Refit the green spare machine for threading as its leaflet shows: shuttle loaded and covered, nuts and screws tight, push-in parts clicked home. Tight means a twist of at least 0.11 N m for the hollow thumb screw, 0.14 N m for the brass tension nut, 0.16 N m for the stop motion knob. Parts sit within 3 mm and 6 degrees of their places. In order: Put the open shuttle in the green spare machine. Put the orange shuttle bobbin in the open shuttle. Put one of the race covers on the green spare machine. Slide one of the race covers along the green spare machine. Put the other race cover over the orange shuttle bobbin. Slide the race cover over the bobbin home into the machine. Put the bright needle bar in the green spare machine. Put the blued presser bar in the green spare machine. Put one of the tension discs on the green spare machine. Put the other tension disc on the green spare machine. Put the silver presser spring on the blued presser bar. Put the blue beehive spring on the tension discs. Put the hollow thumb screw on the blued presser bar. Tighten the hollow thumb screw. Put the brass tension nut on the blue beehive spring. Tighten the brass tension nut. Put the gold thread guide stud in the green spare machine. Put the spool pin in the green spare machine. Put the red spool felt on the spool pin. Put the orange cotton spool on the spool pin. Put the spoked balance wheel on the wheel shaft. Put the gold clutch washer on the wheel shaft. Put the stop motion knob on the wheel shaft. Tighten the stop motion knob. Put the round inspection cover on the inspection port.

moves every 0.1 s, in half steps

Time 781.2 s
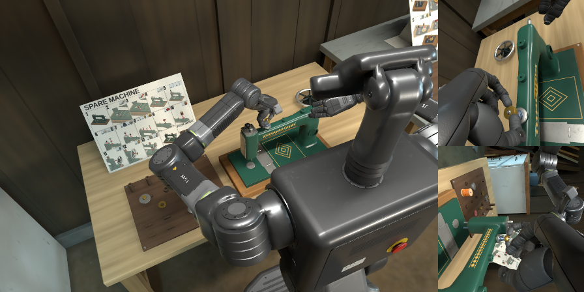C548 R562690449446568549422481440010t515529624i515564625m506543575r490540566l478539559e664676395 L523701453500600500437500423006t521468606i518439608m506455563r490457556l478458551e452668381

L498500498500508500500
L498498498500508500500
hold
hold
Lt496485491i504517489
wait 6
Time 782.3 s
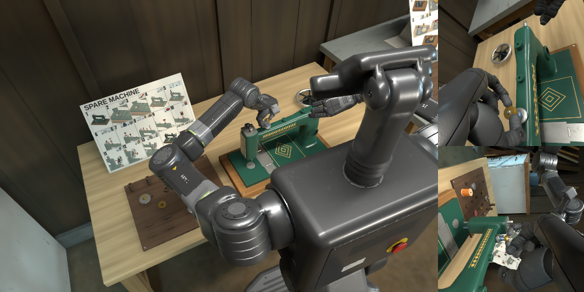C548 R562690449446568549422481440010t515529624i515564625m506543575r490540566l478539559e664676395 L523701453500600500433500425006t521468606i518439608m506455563r490457556l478458551e452667381

hold
hold
hold
hold
Lt495485492
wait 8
L498500498500502500500
L498500498500504500500
L498500498500508500500t495485491i504518488
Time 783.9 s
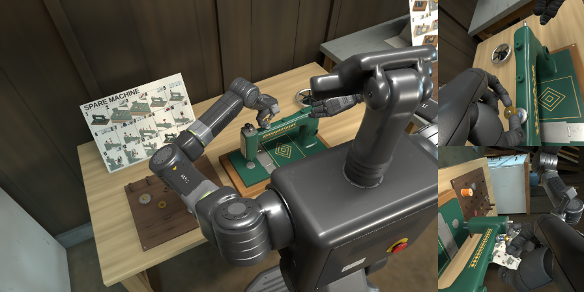C548 R562690449446568549422481440010t515529624i515564625m506543575r490540566l478539559e664676395 L523701453500600500433500426006t520468606i518439608m506455563r490457556l478458551e452667381

L498500498500510500500
L496500498500510500500
L496500498500510500500
L496500498500510500500
L496500498500508500500
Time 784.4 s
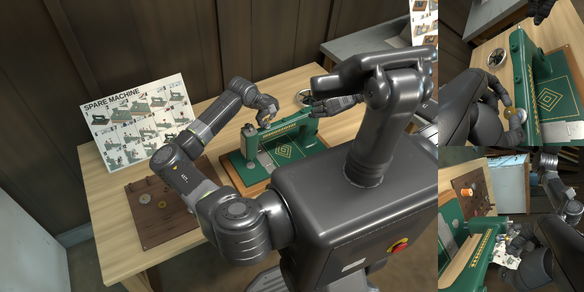C548 R562690449446568549422481440010t515529624i515564625m506543575r490540566l478539559e664676395 L523701453500600500427500431006t521468606i518439608m506455563r490457556l478458551e452667381

L496498500500508500500
L496498500500510500500t494485491
L496498500502510500500
hold
hold
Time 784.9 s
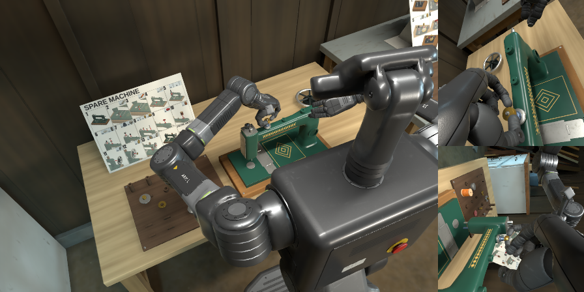C548 R562690449446568550422481440010t515529624i515564625m506543575r490540566l478539559e664676395 L524701453500600500423500436006t519468606i518439608m506455563r490457556l478458551e453667381

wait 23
Lt495485491
hold
hold
hold
hold
hold
hold
hold
hold
hold
hold
hold
hold
hold
hold
hold
hold
hold
hold
L498500500
hold
hold
hold
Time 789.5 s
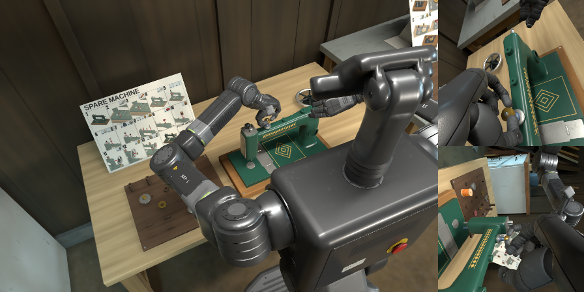C548 R562690449446568550422481440010t515529624i515564625m506543575r490540566l478539559e664676395 L524701452500600500423500436006t517468606i518439608m506455563r490457556l478458551e453667381

Lt498489495i503514492
Lt499496498i501505498
Lt500501500i499499500
Lt501502500i497496501
Lt501503500i499496501
